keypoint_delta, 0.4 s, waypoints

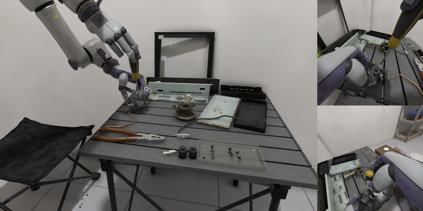R -79 123 657, 47 81 35, 49 10 -87, 19, tips 14 33 136, 24 68 138, 5 69 138, -11 28 71. L -82 297 710, 19 78 -59, -95 0 -30, 30, tips 17 -29 136, 24 -73 137, 6 -78 137, -11 -28 70. Camera 320, 0 40 91, 100 1 0

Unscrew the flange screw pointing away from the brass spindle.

R504499503500508484486505509t503524492i499488496m500486494r500500500 L500504498513501504484501495t498479494i501505499m499517493r500500500
